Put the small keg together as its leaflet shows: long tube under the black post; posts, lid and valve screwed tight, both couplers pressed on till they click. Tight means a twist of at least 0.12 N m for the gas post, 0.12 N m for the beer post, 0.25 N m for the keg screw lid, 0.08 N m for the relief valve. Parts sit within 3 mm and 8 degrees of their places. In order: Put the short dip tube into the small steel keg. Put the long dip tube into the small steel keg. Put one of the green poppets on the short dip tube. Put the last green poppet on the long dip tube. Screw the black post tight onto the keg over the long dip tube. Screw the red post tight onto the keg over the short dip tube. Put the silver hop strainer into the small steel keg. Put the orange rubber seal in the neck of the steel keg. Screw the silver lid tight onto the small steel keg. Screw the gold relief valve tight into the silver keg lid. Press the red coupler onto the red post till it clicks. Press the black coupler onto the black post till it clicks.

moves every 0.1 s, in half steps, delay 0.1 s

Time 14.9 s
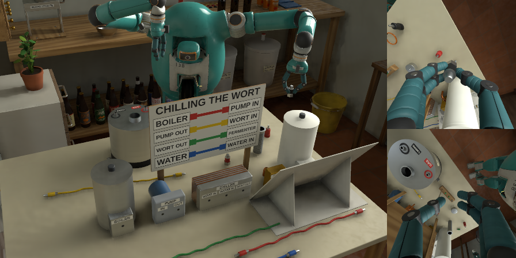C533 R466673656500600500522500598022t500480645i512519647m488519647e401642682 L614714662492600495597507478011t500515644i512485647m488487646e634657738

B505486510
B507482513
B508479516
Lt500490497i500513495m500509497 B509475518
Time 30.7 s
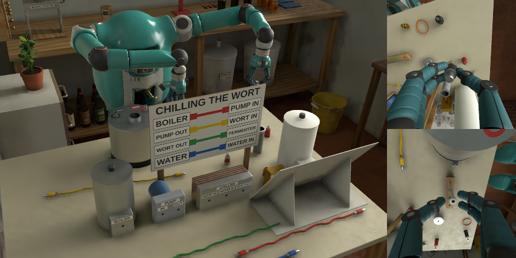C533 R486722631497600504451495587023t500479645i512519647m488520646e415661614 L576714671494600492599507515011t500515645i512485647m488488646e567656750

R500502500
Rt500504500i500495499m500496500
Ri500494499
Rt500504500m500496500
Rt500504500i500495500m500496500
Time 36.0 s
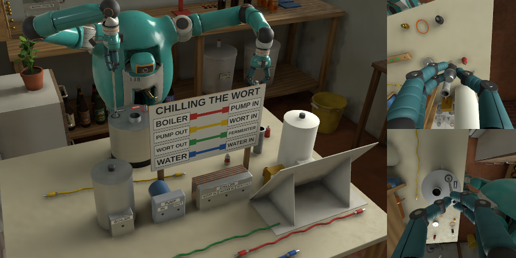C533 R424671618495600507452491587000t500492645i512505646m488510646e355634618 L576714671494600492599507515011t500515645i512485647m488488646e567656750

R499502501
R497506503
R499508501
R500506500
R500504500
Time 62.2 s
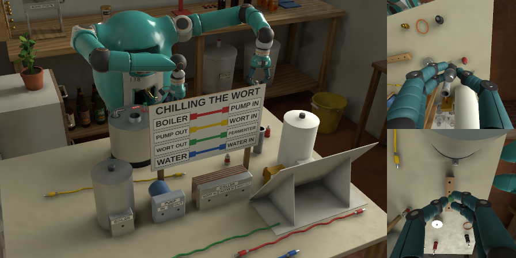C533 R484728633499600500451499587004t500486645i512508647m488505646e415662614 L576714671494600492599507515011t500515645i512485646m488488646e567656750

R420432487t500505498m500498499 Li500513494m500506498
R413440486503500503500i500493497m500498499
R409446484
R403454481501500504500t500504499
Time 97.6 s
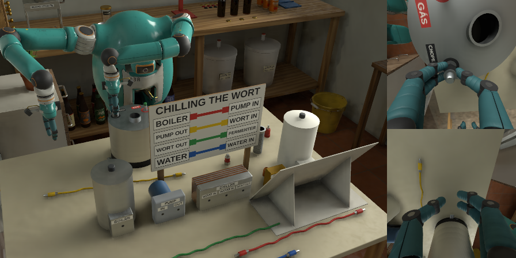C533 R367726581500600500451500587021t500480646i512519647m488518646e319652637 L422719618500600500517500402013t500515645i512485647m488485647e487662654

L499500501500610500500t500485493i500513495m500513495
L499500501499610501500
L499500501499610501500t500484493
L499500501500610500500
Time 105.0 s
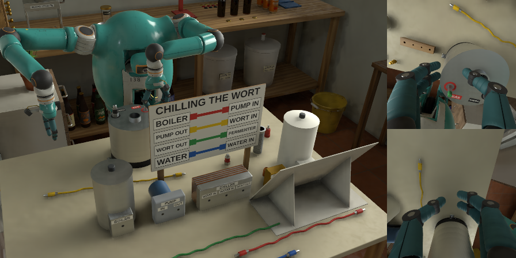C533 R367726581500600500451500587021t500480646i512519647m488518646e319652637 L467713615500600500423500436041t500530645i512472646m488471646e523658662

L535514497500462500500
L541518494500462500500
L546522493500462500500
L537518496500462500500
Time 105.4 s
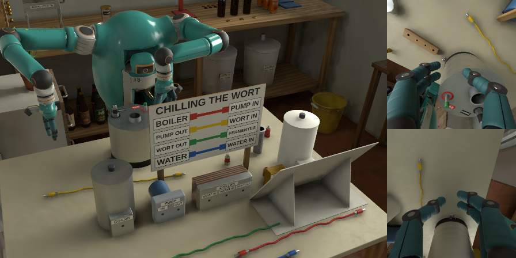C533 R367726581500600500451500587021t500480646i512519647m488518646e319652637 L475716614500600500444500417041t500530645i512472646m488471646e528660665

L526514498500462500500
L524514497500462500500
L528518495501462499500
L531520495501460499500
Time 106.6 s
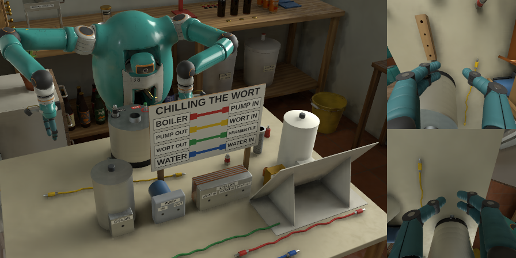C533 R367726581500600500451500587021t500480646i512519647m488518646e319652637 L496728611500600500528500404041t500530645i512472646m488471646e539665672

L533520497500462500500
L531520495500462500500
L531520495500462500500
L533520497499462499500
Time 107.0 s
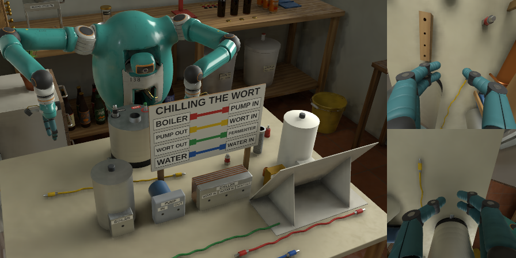C533 R367726581500600500451500587021t500480646i512519647m488518646e319652637 L503732611500600500554501416041t500530645i512472646m488471646e542667674

L534520498499462499500
L534518498500460500500
L535520497500460500500
L534520496500462500500
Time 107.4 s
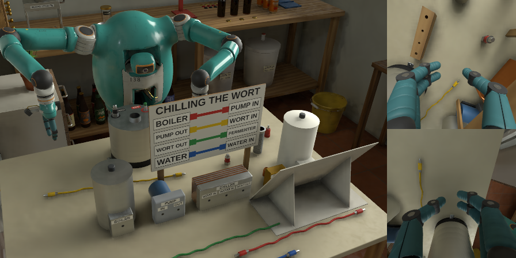C533 R367726581500600500451500587021t500480646i512519647m488518646e319652637 L510736610500600500576500435041t500530645i512472646m488471646e544669676

L533518494500462500500
L530516494500462500500
L530520497500462500500
L533522497500462500500
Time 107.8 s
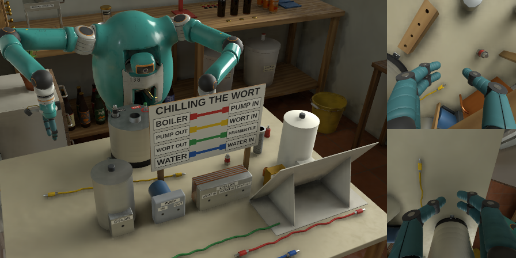C533 R367726581500600500451500587021t500480646i512519647m488518646e319652637 L517740609500600500591500459041t500530645i512472646m488471646e546671678

L534520496500462500500
L531518495500462500500
L527516497499462499500
L527512497499464499500
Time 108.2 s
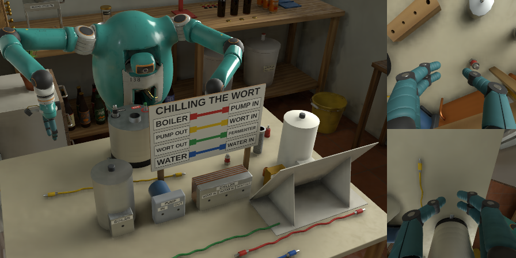C533 R367726581500600500451500587021t500480646i512519647m488518646e319652637 L524745609500600500599500487041t500530645i512472646m488471646e547674679

L531512493500470500500
L553514481500482500500
L573520470
L566528471500500500500
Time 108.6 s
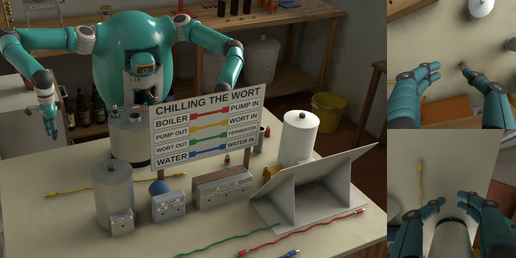C533 R367726581500600500451500587021t500480646i512519647m488518646e319652637 L533748606500600500600500505041t500530645i512472646m488471646e547676679

L545534477
L522526485
L507512493
hold
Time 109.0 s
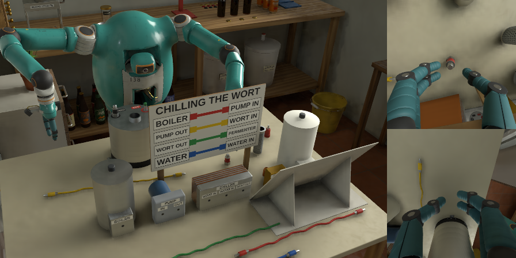C533 R367726581500600500451500587021t500480646i512519647m488518646e319652636 L542753602500600500600500505041t500530645i512472646m488471646e542680675

hold
L499518499
L497536494
L497542494
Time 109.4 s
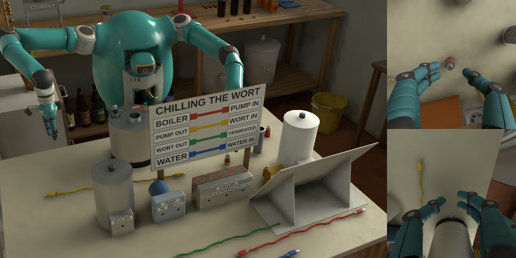C533 R367726581500600500451500587021t500480646i512519647m488518646e319652637 L542756602500600500600500505041t500530645i512472646m488471646e542681675

L500536497
L501532501
L500528500
L500520500
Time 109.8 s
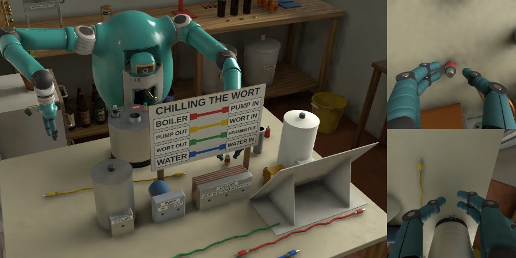C533 R367726581500600500451500587021t500480646i512519647m488518646e319652637 L542764601500600500600500505041t500530645i512472646m488471646e539686673

L500510500
hold
hold
Lt500496500i500504500m500504500
Lt500488500i500511500m500512500
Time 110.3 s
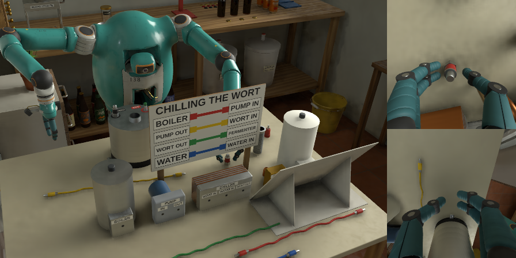C533 R367726581500600500451500587021t500480646i512519647m488518646e319652637 L542766601500600500600500505041t500530645i512472646m488471646e538687673

Li500511500
Lt500488500i500511500m500512500
Lt500495500i500505500m500504500
Lt500496499i500503499m500503499
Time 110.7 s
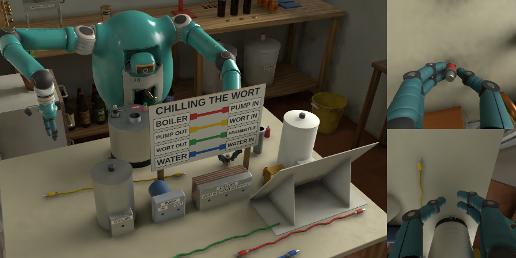C533 R367726581500600500451500587021t500480646i512519647m488518646e319652637 L542766601500600500600500505017t500517645i512483646m488483647e538687673

Lt500492497i500505498m500506498
Lt500487494i500509496m500510496
Li500509497
Lt500488495i500510497m500510497
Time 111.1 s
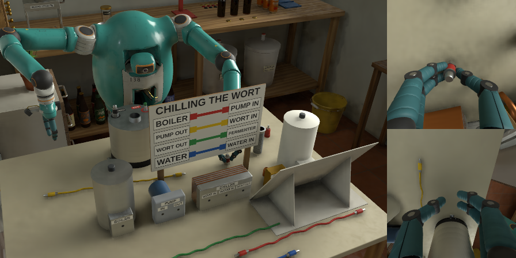C533 R367726581500600500451500587021t500480646i512519647m488518646e319652637 L542766601500600500600500505012t500514644i512485646m488485646e538687673

Lt500489496
hold
hold
L490478504
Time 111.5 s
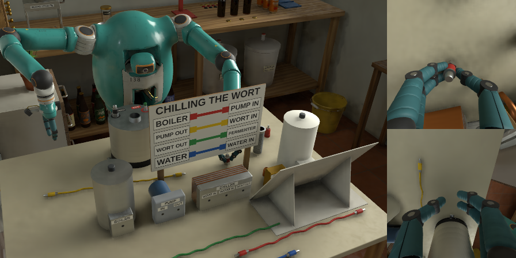C533 R367726581500600500451500587021t500480646i512519647m488518646e319652637 L542766601500600500600500505012t500514645i512485646m488486646e538687673

L476458512
L448456527
L422470543
L414462539501506501500
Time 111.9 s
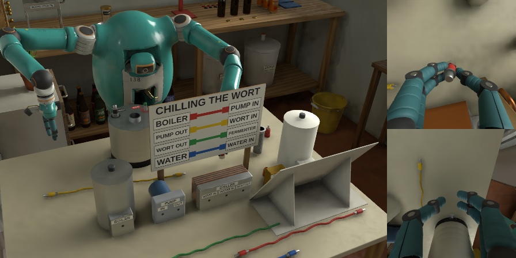C533 R367726581500600500451500587021t500480646i512519647m488518646e319652637 L533759605500600500600500505012t500514645i512485646m488486646e543683676

L415444530501512501500
L414432525500514503500
L414428528500514503500
L418426530501512501500
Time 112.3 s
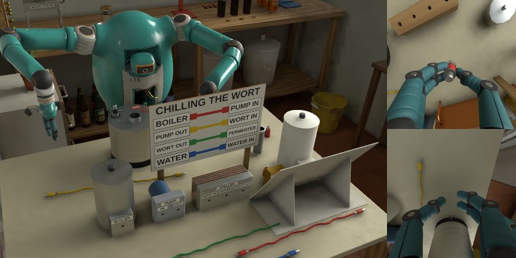C533 R367726581500600500451500587021t500480646i512519647m488518646e319652637 L515746612499600499600501496011t500514645i512485646m488486646e546676679

L421424530501512501500
L421426533501514504500
L421426533500514503500
L423426531501514501500
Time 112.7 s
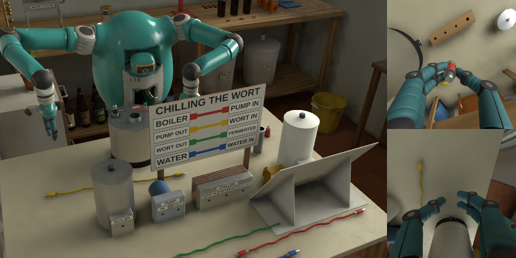C533 R367726581500600500451500587021t500480646i512519647m488518646e319652637 L498730618498600499599502487011t500514645i512485646m488486646e545668677

L424426527501514501500
L421428524500514503500
L416432524500514503500
L413438527501514501500
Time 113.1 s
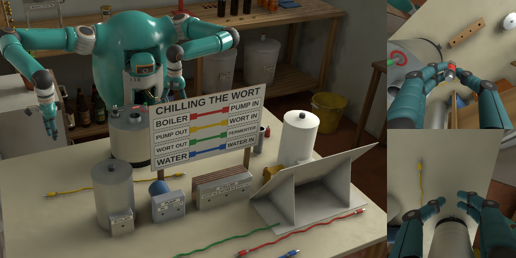C533 R367726581500600500451500587021t500480646i512519647m488518646e319652636 L480715624497600499597503477011t500514645i512485646m488486646e540660673

L408444531501512501500
L404456532501512501500
L408470531501512501500
L433500522500510503500
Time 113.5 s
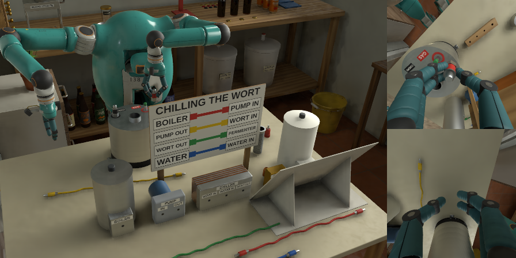C533 R367726581500600500451500587021t500480646i512519647m488518646e319652636 L460704630497600500594503467011t500514645i512485646m488486646e529653667

L460526513500508503500
L484528504
L496514498
hold
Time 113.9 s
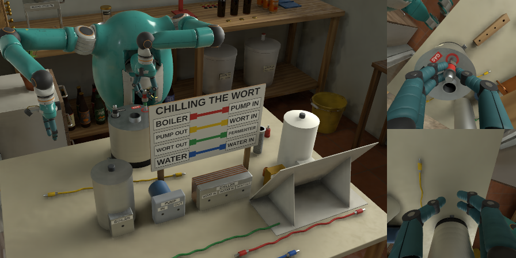C533 R367726581500600500451500587021t500480646i512519647m488518646e319652636 L453707632495600500593504463011t500514645i512485646m488486646e523654663

hold
hold
L501502499
L502506496
L502508496
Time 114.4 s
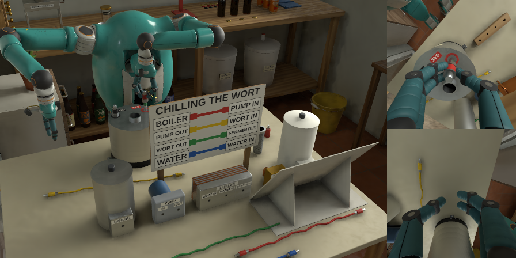C533 R367726581500600500451500587021t500480646i512519647m488518646e319652637 L453708632495600500593505463011t500514645i512485646m488486646e523654663

L500508497
L500506500
L500506500
L500506500
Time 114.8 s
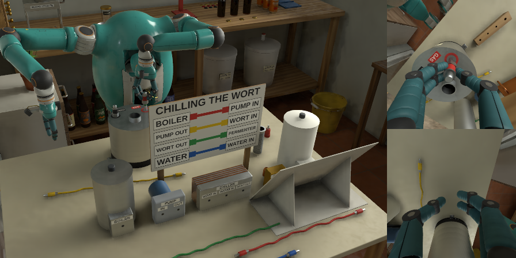C533 R367726581500600500451500587021t500480646i512519647m488518646e319652637 L453710631495600500593505463011t500514645i512485646m488486646e523655663

L500506500
L499506501
L499508501
L499510501
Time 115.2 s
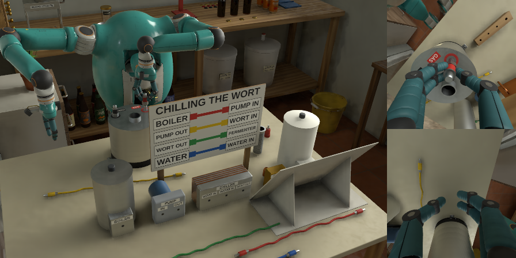C533 R367726581500600500451500587021t500480646i512519647m488518646e319652637 L453711631495600500593505463011t500514645i512485646m488486646e523656663

L500512500
L500512500
L500512500
L500510500
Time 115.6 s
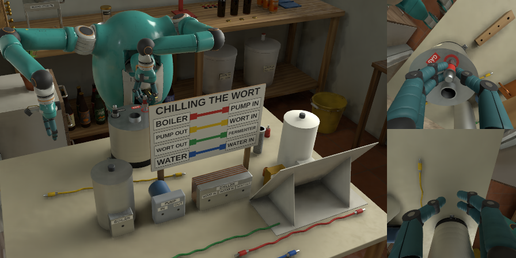C533 R367726581500600500451500587021t500480646i512519647m488518646e319652637 L453714631495600500593505463011t500514645i512485646m488486646e523657663

L500510500
L500512500
L503516500t500490496m500510496
L501498501
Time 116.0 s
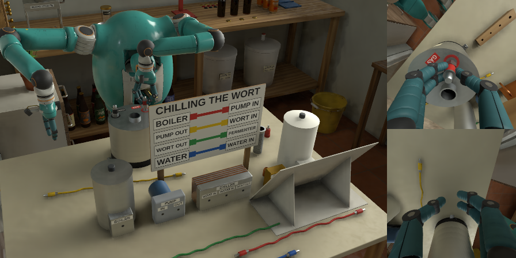C533 R367726581500600500451500587021t500480646i512519647m488518646e319652637 L452715631495600500593505463011t500514644i512486646m488486646e523658663

hold
hold
hold
hold
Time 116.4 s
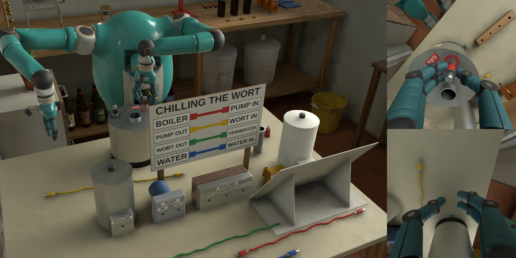C533 R367726581500600500451500587021t500480646i512519647m488518646e319652636 L453715631495600500593505463011t500514645i512486646m488486646e523658663

hold
L501502499
L503500500
L503502500
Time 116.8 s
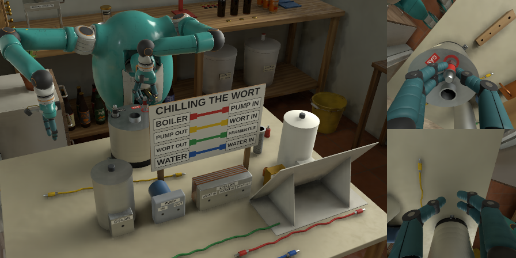C533 R367726581500600500451500587021t500480646i512519647m488518646e319652637 L453715631495600500593505463011t500514645i512486646m488486646e523658663

L501504499
L500508500
L500510503
L500510503
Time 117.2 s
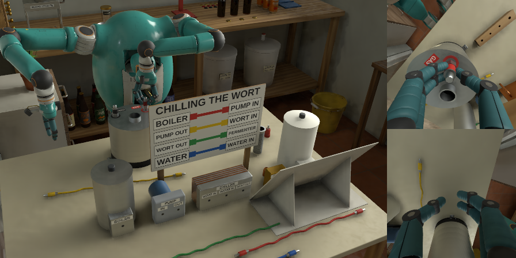C533 R367726581500600500451500587021t500480646i512519647m488518646e319652637 L453716631495600501593505463011t500514645i512486646m488486646e524658663

L500508500
hold
L500504500
L503502500
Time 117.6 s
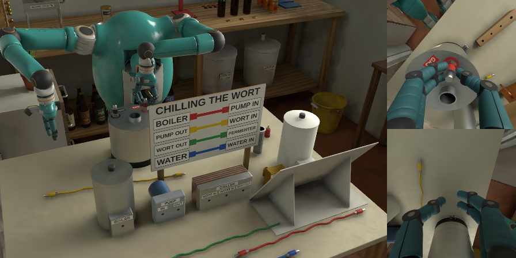C533 R367726581500600500451500587021t500480646i512519647m488518646e319652637 L453717632495600500593504463011t500514645i512486646m488486646e524659663

hold
hold
L500502500500512497500t500489495i500510496m500511495
L500502500499528496500t500488495
L499502499499560496500
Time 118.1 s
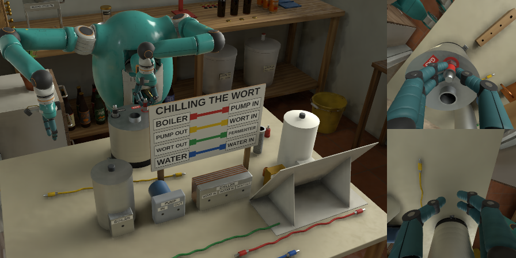C533 R367726581500600500451500587021t500480646i512519647m488518646e319652636 L453717632496600500592504460011t500514645i512486646m488486646e523659662

L500502497500588497500i500510496
L499504496500602500500
L499504496500606500500
L499504496500606500500
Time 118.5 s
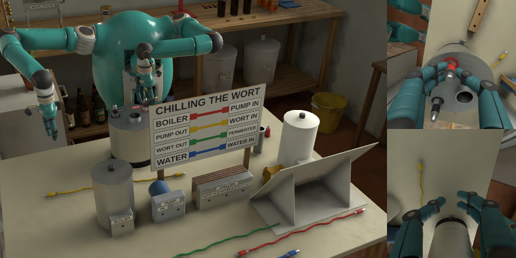C533 R367726582500600500451500587021t500480646i512519647m488518646e319652636 L453717631498600502555502417011t500514645i512486646m488486645e522660661

L499502496500604500500
L497502497500604500500
L497504497500606500500
L499504499500606500500
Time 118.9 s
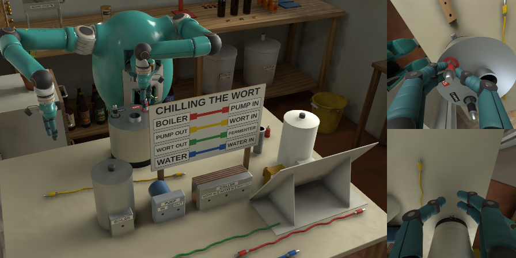C533 R367726582500600500451500587021t500480646i512519647m488518646e319652636 L452718631500600503481503402011t500514645i512486646m488486645e520662661

L499502499499606501500
L499502499499606501500
L500502500499604499500
L500502500499604499500
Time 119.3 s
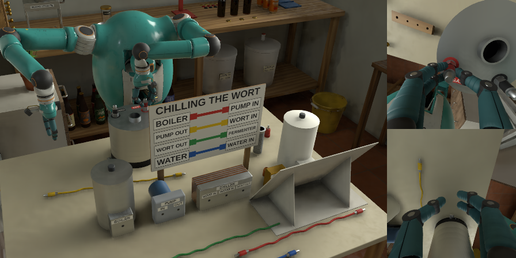C533 R367726582500600500451500587021t500480646i512519647m488518646e319652636 L452718631501600502417502444011t500514645i512486646m488486645e519663660

L497502500500606500500
L500504500499606501500
L500504500499606501500
L499502501500606500500
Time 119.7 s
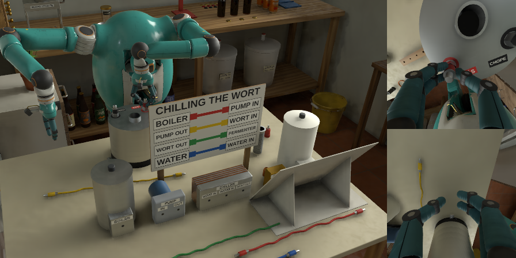C533 R367726582500600500451500587021t500480646i512519647m488518646e319652637 L451718632503600500402503518011t500514645i512486645m488486645e519664660

L499502501500604500500
L500502500500604500500
L501502499500606500500
L501502499500606500500
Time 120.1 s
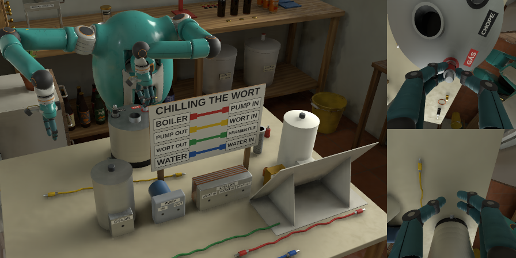C533 R367726581500600500451500587021t500480646i512519647m488518646e319652636 L452718632502600498442503582011t500514645i512486645m488486645e520665660

L501502499500606500500
L503502497501606501500
L503502497501604501500
L501502499500606500500
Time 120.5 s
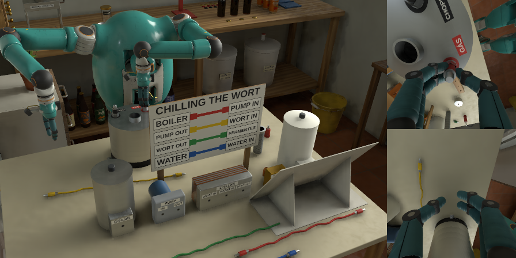C533 R367726582500600500451500587021t500480646i512519647m488518646e319652636 L452718632500600498517502599011t500514645i512486645m488487645e521666661

L501500499499598501500
L500500497500562500500
L499500499500524500500
hold
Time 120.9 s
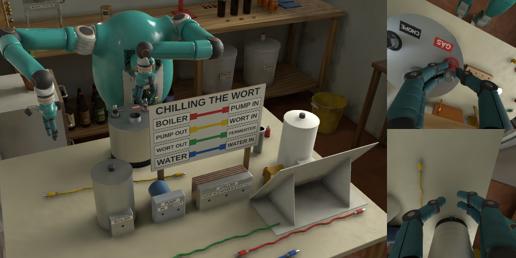C533 R367726581500600500451500587021t500480646i512519647m488518646e319652636 L453718632499600498573502568011t500514645i512486645m488487645e522667661

hold
L500502500t500490496i500507498m500507498
L500502500500502500500t500497499i500503499m500503499
L499502499501504499500t500501500i500499500m500499500
L499502499506496497500t500502500i500498500m500498500
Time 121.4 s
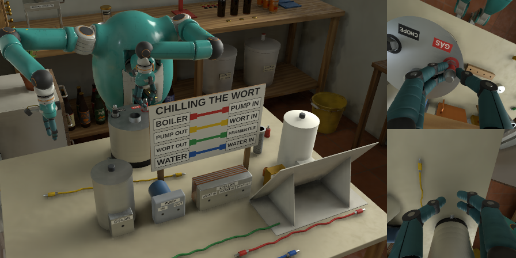C533 R367726581500600500451500587021t500480646i512519647m488518646e319652637 L453718632499600498575502566011t500514645i512486646m488486645e522667661

L499502499504458499500t500503500i500496500m500496500
L497502500501418499500t500503500i500496500m500496500
L499502501500398500500t500503500
L499500501500394500500i500499500m500499500
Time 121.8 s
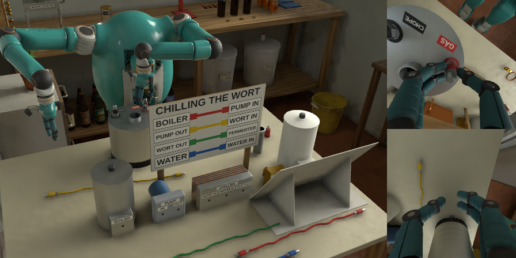C533 R367726581500600500451500587021t500480646i512519647m488518646e319652636 L452718632500600500552500585018t500518645i512483646m488483645e521666661

L497500500500394500500t500502500
L496500498500394500500i500499501m500499501
L497500500500394500500t500502500i500498501m500498501
L500500500500394500500m500498501
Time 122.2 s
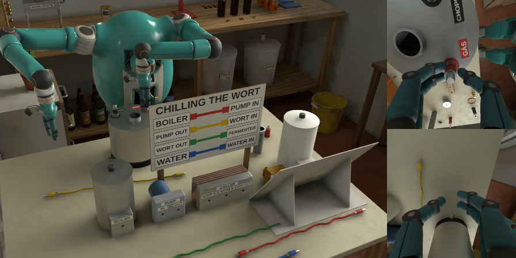C533 R367726581500600500451500587021t500480646i512519647m488518646e319652637 L452718632500600500477500597022t500520645i512481646m488482646e521665661

L499500499500396500500
L499502499500394500500m500499500
L497502497500394500500m500499500
R500500500 L497500497500394500500
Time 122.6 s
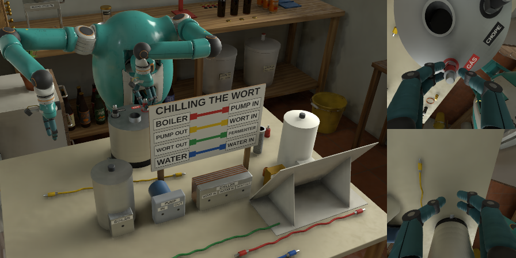C533 R367726581500600500451500587021t500480646i512519647m488518646e319652637 L451718632500600500415500553025t500522645i512480647m488480646e520664661

L499500499500396500500
L500500497500396500500
L500500497500394500500
L501500499500394500500
